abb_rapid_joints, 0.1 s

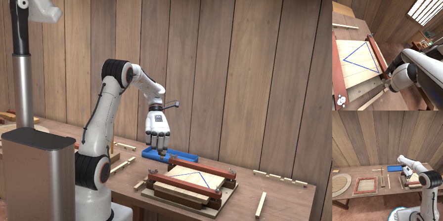R joints -5 26 90 -58 118 112, 540 -46 165, 1 0 -100, -81 -59 0, 8, tips 21 45 177, 22 88 178, 9 61 106, -14 57 94, -30 55 85. Torso joints 530. Base. Camera -825 -661 790, 88 39 -27, 42 -91 6
MoveAbsJ [-4.9,25.7,90.3,-58.3,118.4,112.2], vmax, fine, tool0;
g_MoveTo 8.1;
Set_thumb [21.3,45.2,176.6];
Set_index [22.4,87.8,177.9];
Set_middle [8.9,61.5,105.7];
Set_ring [-14.0,56.8,94.0];
Set_little [-30.1,55.2,84.8];
Set_torso [530.0];
Set_base [0.0,0.0,0.0];

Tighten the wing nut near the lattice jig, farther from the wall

MoveAbsJ [-3.3,25.5,90.6,-55.9,121.4,116.4], vmax, fine, tool0;
Set_thumb [21.5,44.9,176.7];
Set_index [22.2,88.0,177.9];
Set_middle [8.8,61.4,105.7];
Set_ring [-14.1,56.8,93.7];
Set_little [-30.1,55.6,84.5];
Set_base [0.0,-0.1,0.0];
